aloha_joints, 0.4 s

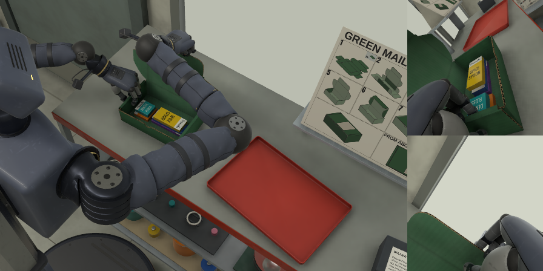R joints 78 22 -79 104 33 -86 75, 587 -8 234, 21 1 -98, 98 6 21, 0, tips 15 35 125, 16 57 126, 6 43 74, -10 40 66, -22 39 60. L joints 37 48 -58 104 82 -44 -37, 477 105 44, 8 -19 -98, -31 93 -21, 2, tips 15 -32 124, 18 -51 123, 6 -45 69, -10 -40 64, -21 -39 57. Torso joints 736. Base. Camera -230 -676 1370, 46 32 -83, 58 -81 1
[0.651, 0.833, -1.007, 1.808, 1.434, -0.771, -0.642, 0.02, 0.015, -0.032, 0.124, 0.018, -0.051, 0.123, 0.006, -0.045, 0.069, -0.010, -0.040, 0.064, -0.021, -0.039, 0.057, 1.365, 0.385, -1.376, 1.824, 0.584, -1.507, 1.301, 0.00, 0.015, 0.035, 0.125, 0.016, 0.057, 0.126, 0.006, 0.043, 0.074, -0.010, 0.040, 0.066, -0.022, 0.039, 0.060, 0.736, 0.000, 0.000, 0.000]

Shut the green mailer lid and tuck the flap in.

[0.643, 0.825, -1.012, 1.781, 1.451, -0.772, -0.663, 0.00, 0.018, -0.060, 0.112, 0.020, -0.034, 0.114, 0.006, -0.046, 0.066, -0.010, -0.040, 0.059, -0.020, -0.040, 0.054, 1.290, 0.423, -1.481, 1.960, 0.210, -1.496, 1.452, 0.00, 0.016, 0.047, 0.121, 0.019, 0.042, 0.121, 0.006, 0.043, 0.073, -0.010, 0.040, 0.065, -0.021, 0.039, 0.059, 0.735, 0.000, 0.000, 0.000]
